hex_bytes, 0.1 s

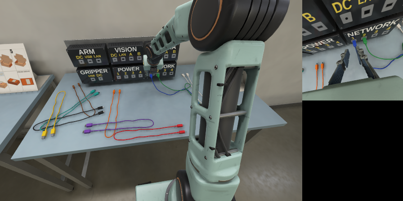R -4 429 673, -9 79 60, 99 0 14, 27. Base. Head -8 45. Camera 558, 0 71 71, 100 0 0

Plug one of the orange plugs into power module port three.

7A169D7DA7FA7EE7F6D37800800800800800
